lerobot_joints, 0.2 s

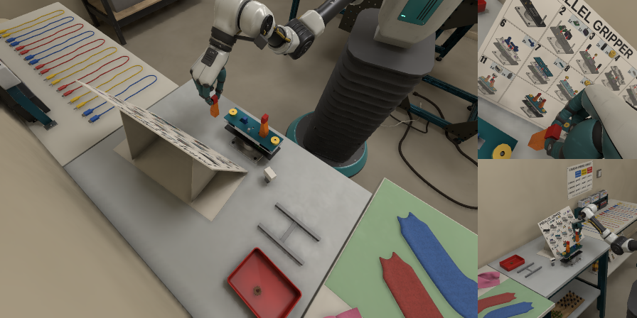R joints 64 27 70 16 -91 3, 648 -465 167, 0 0 -100, 97 -25 0, 5, tips 15 32 124, 16 60 125, 6 44 67, -10 40 59, -21 40 53. Torso joints 249. Base. Camera 1043 -207 630, -46 -20 -87, -43 90 2
{"j1.pos": 63.5, "j2.pos": 26.6, "j3.pos": 70.4, "j4.pos": 15.9, "j5.pos": -91.2, "j6.pos": 2.7, "grip.pos": 5, "thumb_x.pos": 14.9, "thumb_y.pos": 32.1, "thumb_z.pos": 123.9, "index_x.pos": 15.6, "index_y.pos": 59.8, "index_z.pos": 125.3, "middle_x.pos": 6.2, "middle_y.pos": 43.9, "middle_z.pos": 67.2, "ring_x.pos": -9.7, "ring_y.pos": 40.0, "ring_z.pos": 59.3, "little_x.pos": -21.0, "little_y.pos": 39.9, "little_z.pos": 53.3, "t1.pos": 248.9, "forward.pos": 0.0, "left.pos": 0.0, "turn_left.pos": 0.0}

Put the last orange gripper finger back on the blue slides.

{"j1.pos": 67.0, "j2.pos": 23.8, "j3.pos": 73.9, "j4.pos": 13.0, "j5.pos": -97.9, "j6.pos": 3.8, "grip.pos": 0, "thumb_x.pos": 16.1, "thumb_y.pos": 45.2, "thumb_z.pos": 119.6, "index_x.pos": 17.6, "index_y.pos": 46.9, "index_z.pos": 120.4, "middle_x.pos": 6.2, "middle_y.pos": 43.9, "middle_z.pos": 65.5, "ring_x.pos": -9.7, "ring_y.pos": 40.6, "ring_z.pos": 57.6, "little_x.pos": -20.7, "little_y.pos": 39.8, "little_z.pos": 52.7, "t1.pos": 248.8, "forward.pos": -0.1, "left.pos": 0.0, "turn_left.pos": 0.0}
